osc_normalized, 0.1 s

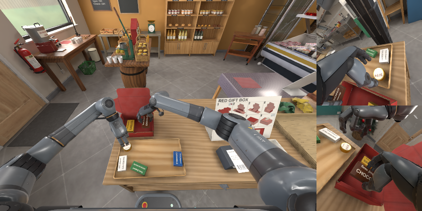R 562 87 929, -1 2 -100, -2 100 2, 44, tips 16 14 123, 26 75 125, 6 75 125, -14 42 56. L 421 216 939, 0 0 -100, 76 65 0, 64, tips 17 -6 124, 27 -87 125, 6 -87 124, -13 -40 66. Base. Head 0 46. Camera 131 0 1520, 70 0 -72, 0 -100 0

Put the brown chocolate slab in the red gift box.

[0.043, 0.036, -0.034, -0.001, -0.004, 0.009, 0.38, 0.000, 0.000, 0.000, 0.000, 0.000, 0.000, 0.000, 0.000, 0.000, 0.000, 0.000, 0.000, -0.070, -0.007, -0.012, 0.001, -0.004, -0.109, -0.35, 0.000, 0.000, 0.000, 0.000, 0.000, 0.000, 0.000, 0.000, 0.000, 0.000, 0.000, 0.000, 0.000, 0.000, 0.000, 0.000, 0.000]
